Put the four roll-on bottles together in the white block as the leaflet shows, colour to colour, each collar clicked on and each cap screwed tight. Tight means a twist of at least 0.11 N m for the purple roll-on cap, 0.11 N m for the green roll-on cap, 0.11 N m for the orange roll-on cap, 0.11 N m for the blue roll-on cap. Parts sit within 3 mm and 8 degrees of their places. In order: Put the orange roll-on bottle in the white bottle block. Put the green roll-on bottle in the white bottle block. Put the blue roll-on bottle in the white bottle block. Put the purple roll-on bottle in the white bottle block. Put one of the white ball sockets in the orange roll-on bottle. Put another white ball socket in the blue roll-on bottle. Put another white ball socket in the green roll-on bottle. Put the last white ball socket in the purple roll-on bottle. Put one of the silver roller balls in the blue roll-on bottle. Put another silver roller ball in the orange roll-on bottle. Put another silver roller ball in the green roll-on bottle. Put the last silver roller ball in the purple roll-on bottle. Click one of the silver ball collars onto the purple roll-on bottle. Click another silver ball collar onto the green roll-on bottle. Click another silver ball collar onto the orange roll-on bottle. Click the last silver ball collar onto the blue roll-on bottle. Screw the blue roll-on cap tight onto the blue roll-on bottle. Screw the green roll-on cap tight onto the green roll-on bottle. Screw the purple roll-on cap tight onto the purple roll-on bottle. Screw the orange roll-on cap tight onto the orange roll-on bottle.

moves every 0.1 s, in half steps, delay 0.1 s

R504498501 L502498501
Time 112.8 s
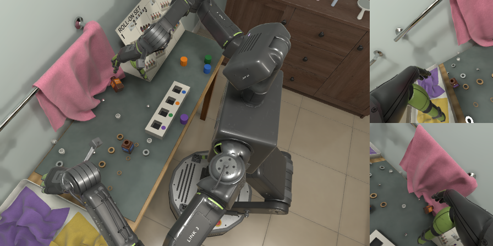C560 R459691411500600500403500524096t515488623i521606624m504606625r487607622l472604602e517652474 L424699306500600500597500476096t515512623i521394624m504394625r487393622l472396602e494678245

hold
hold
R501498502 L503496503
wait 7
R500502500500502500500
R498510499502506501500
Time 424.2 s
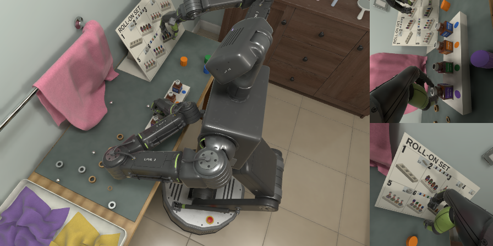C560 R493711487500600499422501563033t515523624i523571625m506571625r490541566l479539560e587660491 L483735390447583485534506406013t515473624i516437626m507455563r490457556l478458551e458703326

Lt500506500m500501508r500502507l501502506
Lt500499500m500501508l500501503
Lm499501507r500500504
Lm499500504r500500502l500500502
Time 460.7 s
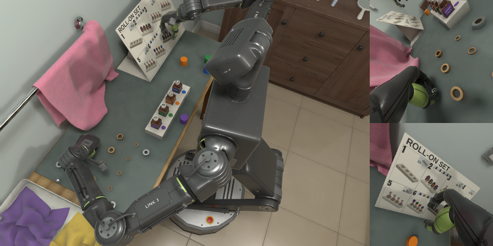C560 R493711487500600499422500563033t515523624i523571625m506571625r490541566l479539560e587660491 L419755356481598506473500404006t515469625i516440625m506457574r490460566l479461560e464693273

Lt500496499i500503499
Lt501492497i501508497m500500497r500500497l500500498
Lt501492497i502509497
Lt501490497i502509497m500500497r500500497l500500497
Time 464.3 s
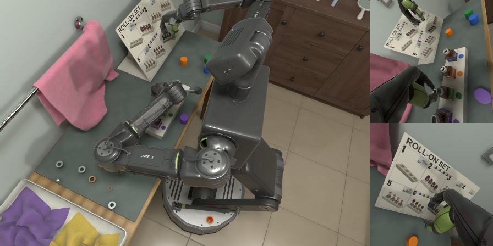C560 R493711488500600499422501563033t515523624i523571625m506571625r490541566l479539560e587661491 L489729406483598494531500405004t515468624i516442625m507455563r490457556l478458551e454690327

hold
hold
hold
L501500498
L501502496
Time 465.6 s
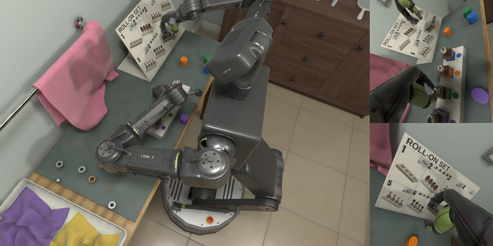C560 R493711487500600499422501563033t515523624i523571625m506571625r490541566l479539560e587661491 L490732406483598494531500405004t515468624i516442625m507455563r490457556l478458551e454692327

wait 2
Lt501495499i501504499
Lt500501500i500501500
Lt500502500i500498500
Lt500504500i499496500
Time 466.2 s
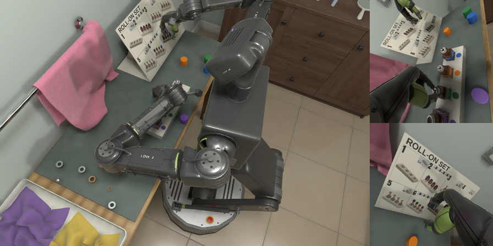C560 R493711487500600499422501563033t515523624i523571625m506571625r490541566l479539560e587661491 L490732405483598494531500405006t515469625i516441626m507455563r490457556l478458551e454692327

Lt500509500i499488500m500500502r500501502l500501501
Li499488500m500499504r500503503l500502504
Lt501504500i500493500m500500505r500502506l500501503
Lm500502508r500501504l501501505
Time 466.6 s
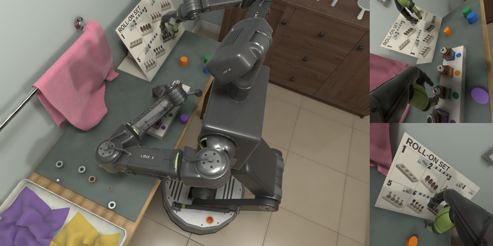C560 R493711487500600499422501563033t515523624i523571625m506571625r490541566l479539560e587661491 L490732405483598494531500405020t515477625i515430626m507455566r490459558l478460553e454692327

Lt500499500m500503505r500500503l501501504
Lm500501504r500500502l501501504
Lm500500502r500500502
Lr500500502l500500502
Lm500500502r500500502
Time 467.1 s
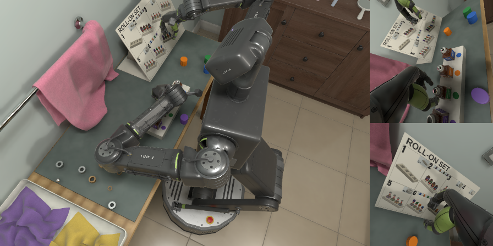C560 R493711487500600499422501563033t515523624i523571625m506571625r490541566l479539560e587661491 L490732405483598494531500405018t515476625i515430626m507457573r490460563l479461559e454692327

Lr500500502
L501492498r500500502
L501480498e497482503
L501472498
L501470496
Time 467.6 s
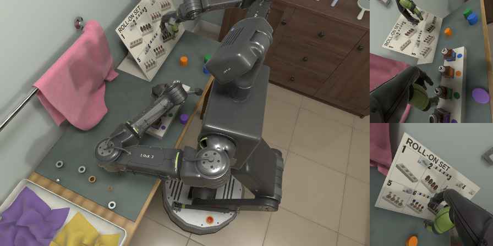C560 R493711488500600499422500563033t515523624i523571625m506571625r490541566l479539560e587660491 L489730406483598494531500405018t515476625i515430626m507457574r490460566l479461560e454690327

L501478496
hold
hold
hold
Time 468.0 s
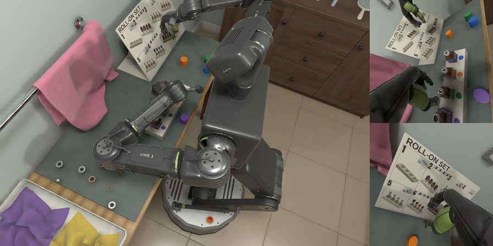C560 R493711487500600499422501563033t515523624i523571625m506571625r490541566l479539560e587660491 L490726405483598494531500405018t515476625i515430626m507457574r490460566l479461560e453688328

L493496494
L482494489
L464492480
L450492470
L434488458
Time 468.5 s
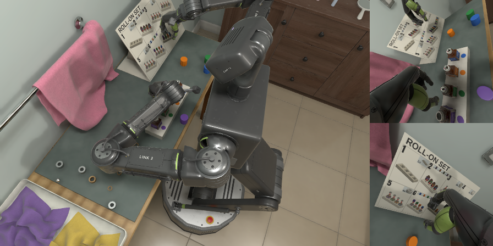C560 R493711488500600499422501563033t515523624i523571625m506571625r490541566l479539560e587660491 L485725403483598494531500405018t515476625i515430626m507457574r490460566l479461560e452687323

L428486452
L427492448500498500500
L430498444500496500500
L433504439500496500500
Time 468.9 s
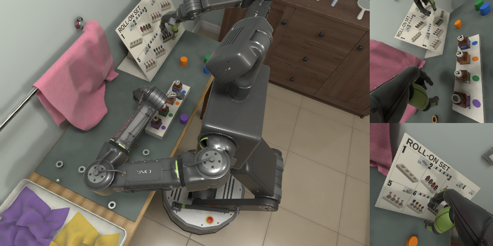C560 R493711487500600499422500563033t515523624i523571625m506571625r490541566l479539560e587660491 L470724394483598494531500405018t515476625i515430626m507457574r490460566l479461560e452685305

L436508436499496502500e518492414
L438506438499496502500
L437504440499496502500
L435504440500496500500
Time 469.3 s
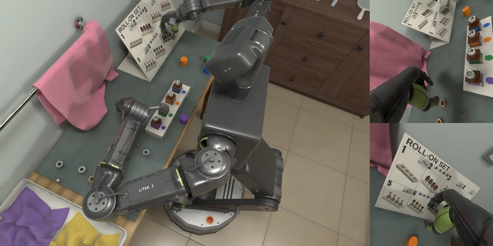C560 R493711487500600499422500563033t515523624i523571625m506571625r490541566l479539560e587659491 L456725381483598494534500406018t515476625i515430626m507457574r490460566l479461560e455684286

L433504439500496500500
L433506439499496502500
L435510440499496502500
L437510440500496500500
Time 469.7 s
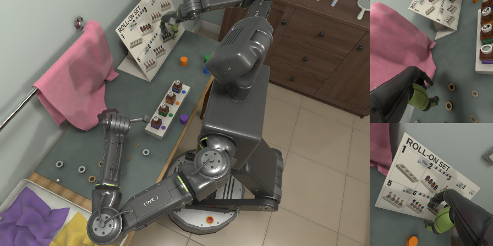C560 R493711487500600499422501563033t515523624i523571625m506571625r490541566l479539560e587659491 L441726368483598493537500407018t515476625i515430626m507457574r490460566l479461560e462683272

L437508442500496500500
L436508444499496502500
L436510444499496502500
L438510443499496502500
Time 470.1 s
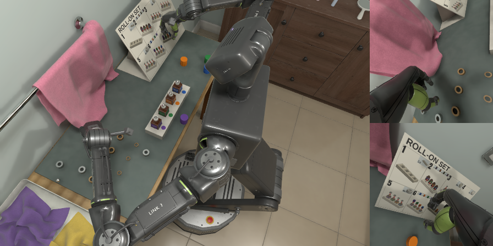C560 R493711487500600499422501563033t515523624i523571625m506571625r490541566l479539560e587659491 L427729356482598492539500408018t515476625i515430626m507457574r490460566l479461560e467682264

L437508440501496502500
L435506440501496502500e510492486
L435508440499496502500
L436514446499496502500
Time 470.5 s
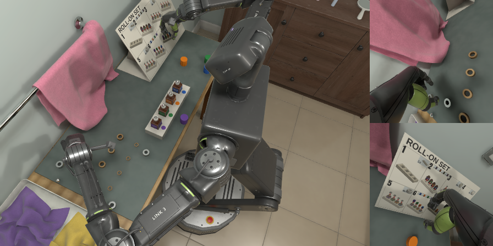C560 R493711487500600499422500563033t515523624i523571625m506571625r490541566l479539560e587660491 L413731343482598492542500409018t515476625i515430626m507457574r490460566l479461560e470681260

L435524448
L438542453500498500500
L445554459
L455558466
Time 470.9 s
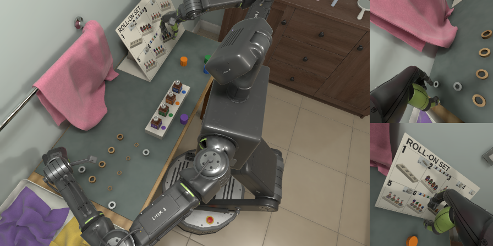C560 R493711487500600499422500563033t515523624i523571625m506571625r490541566l479539560e587660491 L399737332482598491544500410018t515476625i515430626m507457574r490460566l479461560e470683261

L466552472
L478538482
L486520490
L495506497
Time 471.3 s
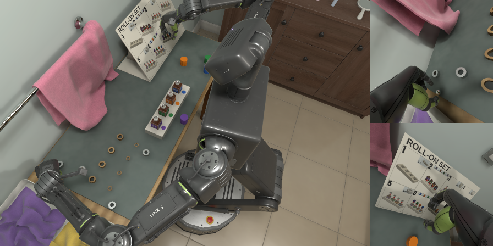C560 R493711487500600499422501563033t515523624i523571625m506571625r490541566l479539560e587660491 L391748326482598491544500410018t515476625i515430626m507457574r490460566l479461560e468688264

hold
hold
hold
L501500498
L500502500
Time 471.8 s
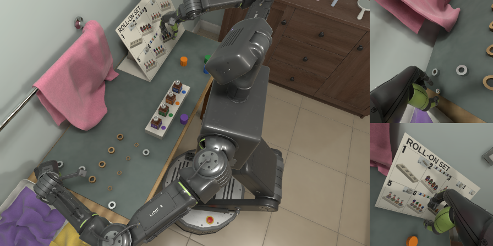C560 R493711487500600499422501563033t515523624i523571625m506571625r490541566l479539560e587660491 L390749326482598491544500410018t515476625i515430626m507457574r490460566l479461560e468689265

L499502502
L501504502
L501508502
L499510502
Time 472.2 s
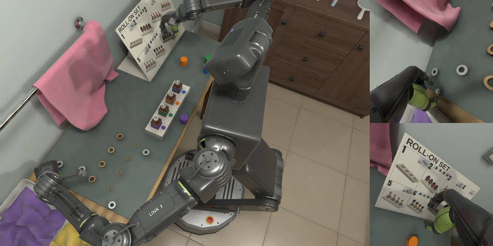C560 R493711487500600499422501563033t515523624i523571625m506571625r490541566l479539560e587660491 L390750326482598491544500410018t515476625i515430626m507457574r490460566l479461560e468689265

L500510500
L500510500
L500510500
L502508501
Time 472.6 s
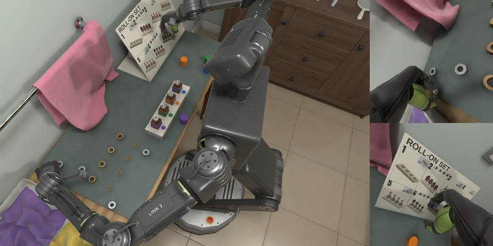C560 R493711487500600499422501563033t515523624i523571625m506571625r490541566l479539560e587660491 L389753326482598491544500410018t515476625i515430626m507457574r490460566l479461560e467691266

L502506501
L502504501
hold
hold
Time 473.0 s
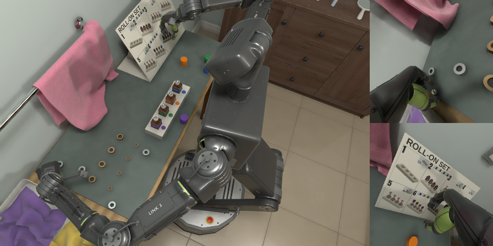C560 R493711487500600499422501563033t515523624i523571625m506571625r490541566l479539560e587660491 L389755327481598491544500410018t515476625i515430626m507457574r490460566l479461560e467692267

Lt500494500i500506500
hold
Li500506500
Lt500495500i500508500
Lt500495500i501508500
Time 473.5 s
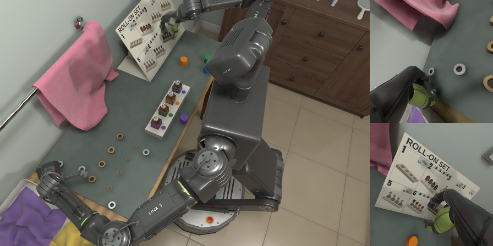C560 R493711487500600499422501563033t515523624i523571625m506571625r490541566l479539560e587660491 L389755327481598491544501410012t515471625i515433626m507457574r490460566l479461560e467692267

Lt500495500i501509499
Lt500495500i501511499
Lt500495500i501510499
Lt500496499i501508498
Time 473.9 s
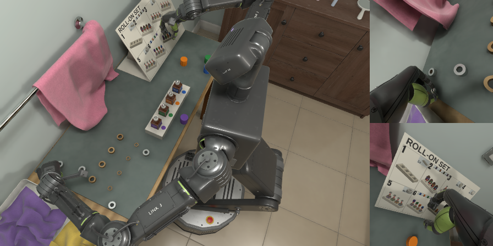C560 R493711487500600499422501563033t515523624i523571625m506571625r490541566l479539560e587660491 L389754327481598492544501410004t515467625i515438627m507457574r490460566l479461560e467692267

Lt501492497i502511496m500500497r500500497l500500498
Lt501490496i502511495l501500497
Lt501487496i502514496m500500497r500500497
Lt501488497m500500497r500500497l501499497
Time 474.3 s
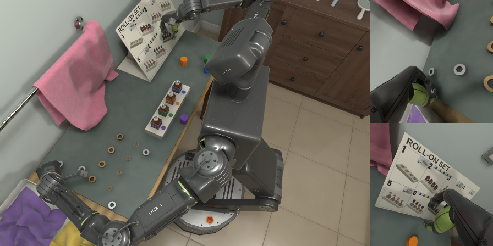C560 R493711487500600499422501563033t515523624i523571625m506571625r490541566l479539560e587660491 L389754327481598492544501410003t515467625i515440626m507457572r490460564l479461558e467692267

Lt501489497m500500497r500500497
hold
Lm500500497r500500497l500500498
hold
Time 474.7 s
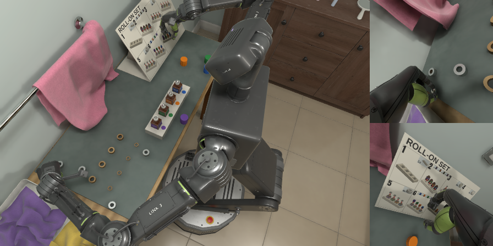C560 R493711487500600499422501563033t515523624i523571625m506571625r490541566l479539560e587660491 L389754327481598492544501410003t515466625i515441627m507457568r490460560l479460554e467692267

hold
L501498496i502513496m500500497r500499498l500499498
L503496497
L502492499t502490497i502512496m500500497
L502488501t501493498i501509497m500499499r499498499
L504484501i501508498m500499501r499499501l500500501e499486498
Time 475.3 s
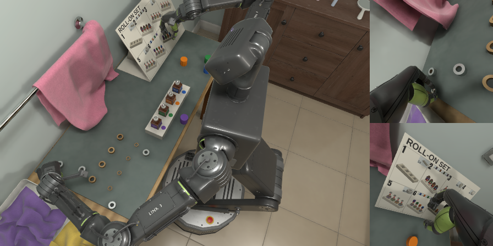C560 R493711487500600499422501563033t515523624i523571625m506571625r490541566l479539560e587660491 L390754327482598491544500410003t515467625i515441627m507456564r490459557l479459552e467691266

L503486503m500500503r500500502l500500502
L501488502t501491498
L503492503
hold
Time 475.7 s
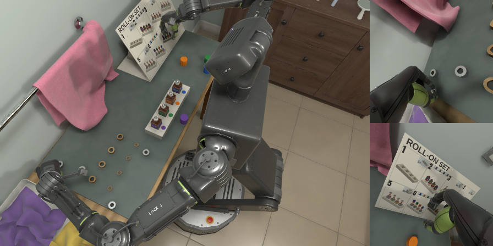C560 R493711487500600500422500563033t515523624i523571625m506571625r490541566l479539560e587660491 L390752327482598491544500410004t515467625i515441627m507456566r490458559l478459554e467689266

hold
Lm500500501r500500501l500501501
hold
L502496501
L507490504
L514478508
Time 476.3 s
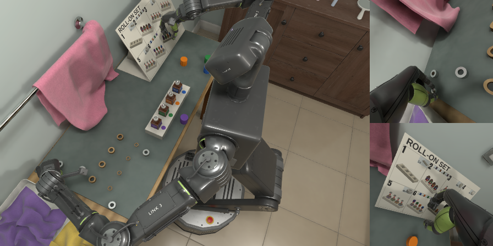C560 R493711487500600499422501563033t515523624i523571625m506571625r490541566l479539560e587660491 L390751328482598491544500410004t515467625i515440627m507456568r490459560l478460555e467689266

L526466513
L536458520
L549460527
L559466534500502500500
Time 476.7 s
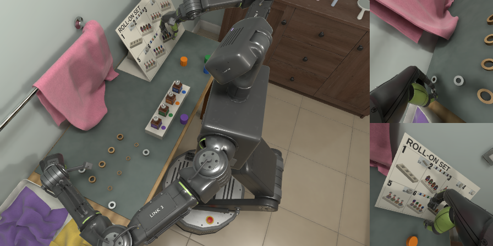C560 R493711487500600499422501563033t515523624i523571625m506571625r490541566l479539560e587660491 L396744332481598491544500410004t515467625i515440627m507456568r490459560l478460555e469686263

L562474541500504500500
L563482543i501510497
L564486541501502498500t501490498i502510497l501500499
L566488542501504498500t501489497i502511496m500500499r500500499l501499499
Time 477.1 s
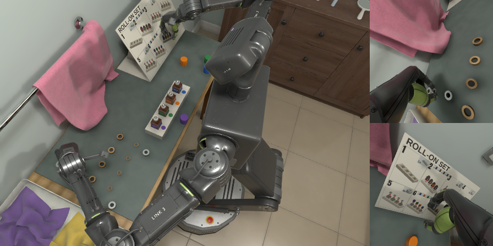C560 R493711487500600499422501563033t515523624i523571625m506571625r490541566l479539560e587660491 L410739340481598491543500409004t515467625i515441627m507456568r490459560l478460555e470684261

L567486542501504498500i502511497m500499498r499499498l500499498
L567484544501504498500t501490497e492494506
L564484541t501489497m500500498
L560486540501502498500t502488497i502513496m500500498r500500498l500500499
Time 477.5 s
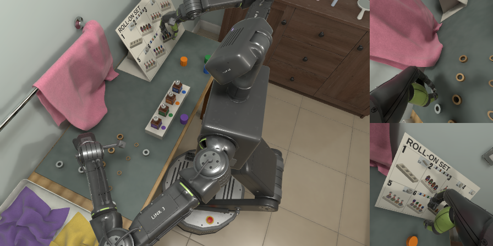C560 R493711487500600499422501563033t515523624i523571625m506571625r490541566l479539560e587660491 L424736350482598492540500408004t515467625i516441627m507455566r490458558l478459553e470684261

L557484542501504498500m500500498r500499498l500499499
L559484544t501490497i501511496
L561482545500504500500t501492498i501508498l501500500
L563480545m499500502r500501502l501501501
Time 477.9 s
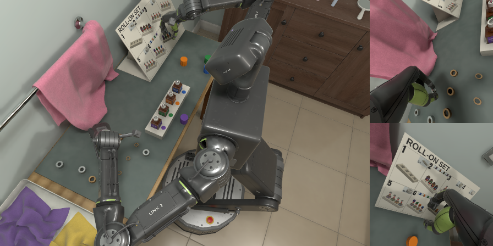C560 R493711487500600499422501563033t515523624i523571625m506571625r490541566l479539560e587660491 L437733360482598492538500408004t515467625i516441627m507455564r490457557l478458552e467685265

L563480543501502498500t501492498l501501502
L564482541501504498500t501491498m500501503r500501503
L564482541
L561480543
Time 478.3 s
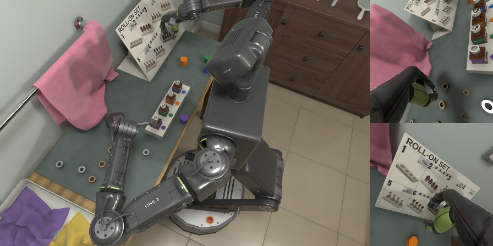C560 R493711487500600499422501563033t515523624i523571625m506571625r490541566l479539560e587660491 L450729369483598493536500407004t515467625i516441627m506456566r490458559l479459554e462686272

L561482543501504498500e473496557
L564484539
L567486538500504500500
L567490536
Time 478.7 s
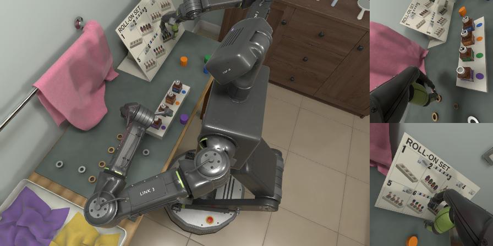C560 R493711488500600499422501563033t515523624i523571625m506571625r490541566l479539560e587660491 L464726379483598494534500406003t515467625i516441627m507456567r490458560l479459554e456686285

L566498532501502498500
L565504529501502498500
L557510527500504500500
L544514522
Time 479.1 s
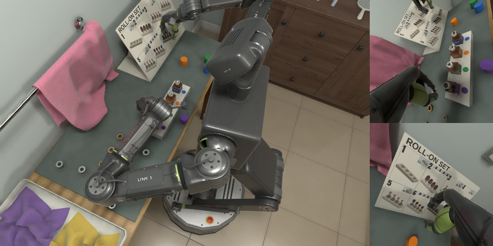C560 R493711487500600499422501563033t515523624i523571625m506571625r490541566l479539560e587660491 L478726386483598494532500405003t515467625i516441627m507456567r490458560l479459554e453688300

L528516511
L514514502
hold
hold
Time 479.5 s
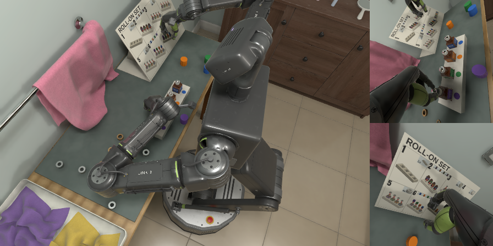C560 R493711487500600499422501563033t515523624i523571625m506571625r490541566l479539560e587660491 L483729389483598494531500405003t515467625i516441627m507456567r490458560l479459554e453691307

hold
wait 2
L498500499
L498502501
L498504499
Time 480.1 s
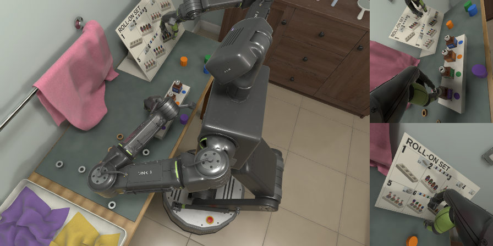C560 R493711487500600499422501563033t515523624i523571625m506571625r490541566l479539560e587660491 L483730389483598494531500405003t515467625i516441627m507456567r490458560l479459554e453691307

L499504498
L499506498
L501506498
L501504498
